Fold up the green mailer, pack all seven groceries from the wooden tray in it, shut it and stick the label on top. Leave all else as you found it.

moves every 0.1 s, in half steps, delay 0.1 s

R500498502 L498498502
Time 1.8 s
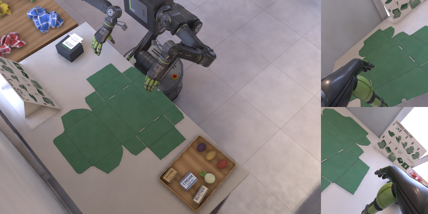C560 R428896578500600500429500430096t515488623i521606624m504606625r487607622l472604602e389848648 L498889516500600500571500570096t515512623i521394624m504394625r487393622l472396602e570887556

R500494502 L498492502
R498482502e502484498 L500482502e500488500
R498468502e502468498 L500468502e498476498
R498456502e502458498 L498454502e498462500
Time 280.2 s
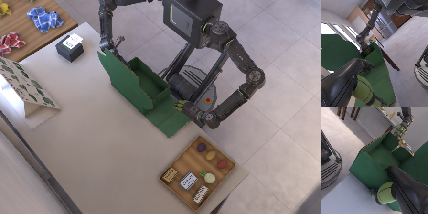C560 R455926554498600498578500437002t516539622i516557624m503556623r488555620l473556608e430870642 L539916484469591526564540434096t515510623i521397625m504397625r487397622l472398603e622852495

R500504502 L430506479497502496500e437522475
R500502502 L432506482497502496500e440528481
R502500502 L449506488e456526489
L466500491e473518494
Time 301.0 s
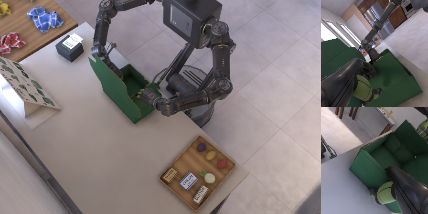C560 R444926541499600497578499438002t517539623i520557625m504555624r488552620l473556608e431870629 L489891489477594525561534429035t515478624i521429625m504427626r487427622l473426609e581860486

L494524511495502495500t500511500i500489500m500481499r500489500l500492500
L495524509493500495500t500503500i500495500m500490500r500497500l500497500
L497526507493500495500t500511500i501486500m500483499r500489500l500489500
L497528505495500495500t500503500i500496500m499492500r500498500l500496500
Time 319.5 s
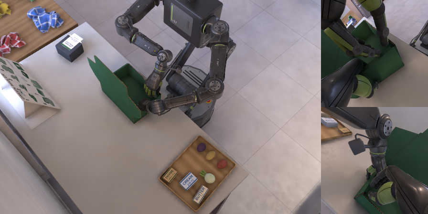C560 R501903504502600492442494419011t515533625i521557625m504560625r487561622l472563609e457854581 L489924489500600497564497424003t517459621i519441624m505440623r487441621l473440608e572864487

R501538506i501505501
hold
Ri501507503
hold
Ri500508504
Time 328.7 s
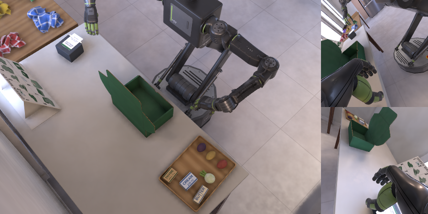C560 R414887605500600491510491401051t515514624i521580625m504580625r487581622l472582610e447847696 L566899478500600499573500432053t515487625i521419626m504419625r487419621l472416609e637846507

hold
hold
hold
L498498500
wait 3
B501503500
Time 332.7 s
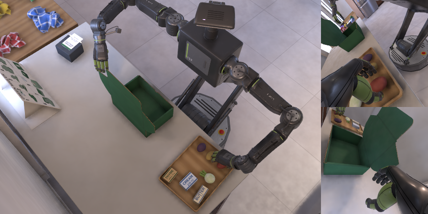C560 R433887540500600492510492401051t515514624i521580625m504580625r487581622l472582610e466847630 L586920413500600500568500426053t515487625i521419626m504419625r487419621l472416609e653849438

L500512500
hold
hold
hold
Lt500495500i500505500m500505500r500505500l500505500
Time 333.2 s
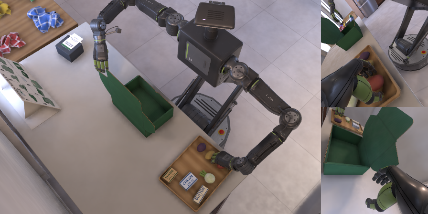C560 R433887540500600492510492401051t515514624i521580625m504580625r487581622l472582610e466847630 L586924413500600500568500426053t515487625i521419626m504419625r487419621l472416609e653849438

hold
Lt500495500i500505500m500505500r500505500l500505500
Lt500495500i500506500m500505500r500505500l500505500
Lt500496500i500506500m500505500r500505500l500505500
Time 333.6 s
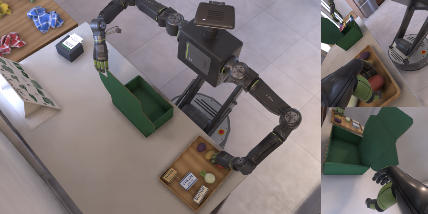C560 R433887540500600492510492401051t515514624i521580625m504580625r487581622l472582610e466847630 L586924413500600500568500426043t515482625i521424626m504424625r487424621l472421609e653849438

Lt500496500i500506500m500505500r500505500l500505500
Lt500500499i500501500m500505500r500505500l500505500
Lt500495499i499503499m500501499r500505500l500506500
Lt501488498i499505499m500502499r500504500
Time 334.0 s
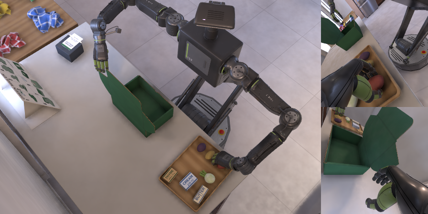C560 R433887540500600492510492401051t515514624i521580625m504580625r487581622l472582610e466847630 L586924413500600500568500426037t515481625i521429626m504429626r487430621l472428609e653849438

Lt501481496i499509498m500503498
Lt501481496r501502499
Li500510498m500505499r501503499l500501500
Li500511498m500506499
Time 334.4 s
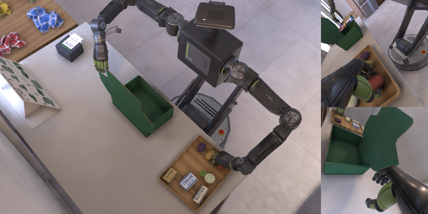C560 R433887540500600492510492401051t515514624i521580625m504580625r487581622l472582610e466847630 L586924413500600500568500426034t516478624i521429625m504428625r487432622l472431609e653849438

hold
Lt500483496
L500486502
L500464502
L489446510
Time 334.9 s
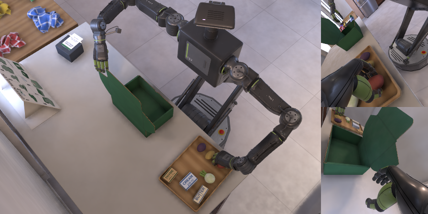C560 R433887539500600492510492401051t515514624i521580625m504580625r487581622l472582610e466847630 L586922414500600500568500426034t516478624i521429626m504428626r488432621l472432609e653849438

L468440529
L449446546502502500500
L438460554
L432470557
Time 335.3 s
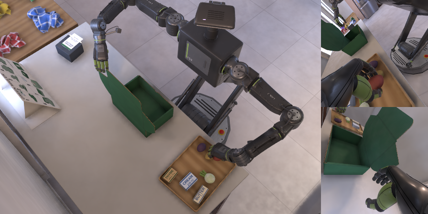C560 R433887540500600492510492401051t515514624i521580625m504580625r487581622l472582610e466847630 L579911420500600500567500426034t516478624i521429626m504428626r488432621l472432609e654848439

L433474561
L435474561
L433474563
L431474563t499483496
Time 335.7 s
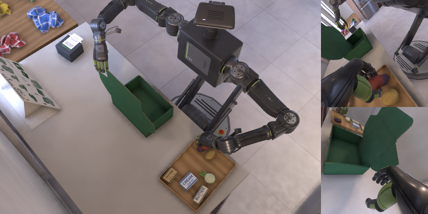C560 R433887540500600492510492401051t515514624i521580625m504580625r487581622l472582610e466847630 L564905433500600500567500426034t516478624i521429626m504428626r488432621l472432609e649850435

L433476563e453508471
L433476563e447504470
L435476565
L435474565
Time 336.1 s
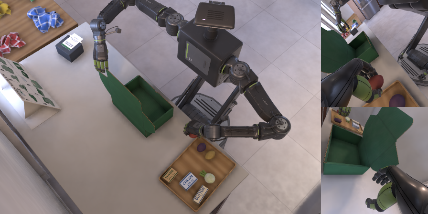C560 R432887540500600492510492401051t515514624i521580625m504580625r487581622l472582610e466847630 L549900447500600500567500426034t515478624i521430626m504428626r488432621l472432609e638852428

L435474563
L433476563
L433482561
L431488561
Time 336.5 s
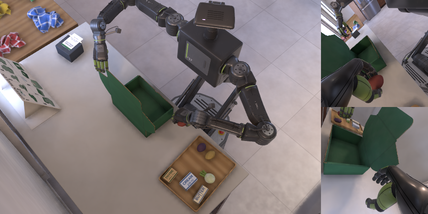C560 R432887540500600492510492401051t515514624i521580625m504580625r487581622l472582610e466847630 L534896461500600500567500426034t515478624i521430626m504428626r488432621l472432609e622854422

L430490559e405498488
L430494559e404494495
L433498561
L433500563
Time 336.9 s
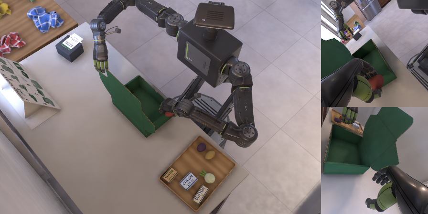C560 R432887540501600492510492401051t515514624i521580625m504580625r487581622l472582610e466847630 L518894474501600500567500426034t515478624i521430626m504428626r488432621l472432609e601854419

L435500565
L446518555
L463550538
L481580519
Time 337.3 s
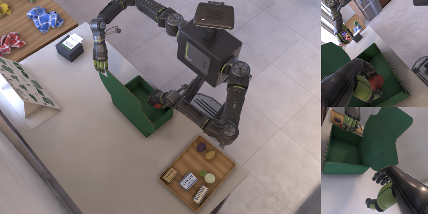C560 R432887540501600492510492401051t515514624i521580625m504580625r487581622l472582610e466847630 L505898486501600500567500426034t515478624i521430626m504428626r488432621l472432609e581855422

L493592507e496546511
L500584502e503538508
L504558499
L504532499
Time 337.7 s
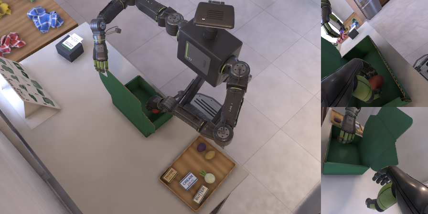C560 R432887539500600492510492401051t515514624i521580625m504580625r487581622l472582610e466846630 L503916488500600500567500426034t515478624i521430626m504428626r488432621l472432609e578864425

L502510500
Lt498484497i500509498r500503499
hold
hold
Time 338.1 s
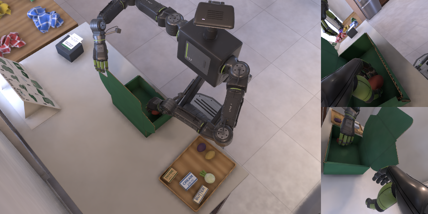C560 R432887540501600492509492401051t515514624i521580625m504580625r487581622l472582610e466846630 L503919488500600500567500426034t515478624i521430626m504428626r488432621l472432609e579867425

hold
hold
L504496499t500483496r500503499
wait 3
L504512499
